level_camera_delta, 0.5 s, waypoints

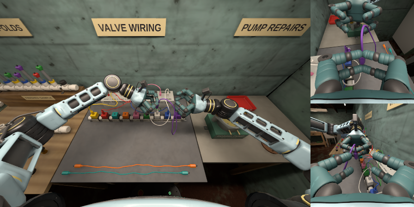R 85 345 320, -98 0 21, 21 0 98, 39, tips 19 -27 112, 19 27 112, -19 28 112, -19 -27 112. L 16 376 310, 86 48 -15, -17 -1 -99, 0, tips 19 7 107, 19 -7 107, -19 -4 107, -19 5 107. Base. Head 0 49. Camera 590, 0 75 66, 100 0 0

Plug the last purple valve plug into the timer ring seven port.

R494500500500500500501t500500500i500500500m500500500r500499500 L512488504500501494500t500489491i500516485m500516485r500483485 B500500500
